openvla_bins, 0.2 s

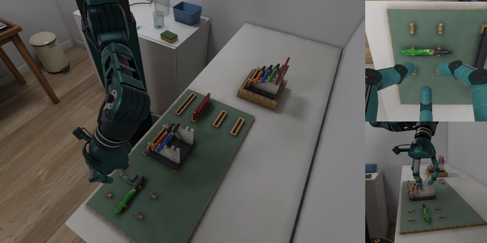R -166 140 568, -1 63 78, 88 -37 31, 37, tips 0 -27 153, 23 13 153, -23 13 153. Base. Camera 1526, 0 -63 -77

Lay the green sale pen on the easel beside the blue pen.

128 129 129 128 128 128 64 128 128 128 128 128 128 128 128 128 128 128 128
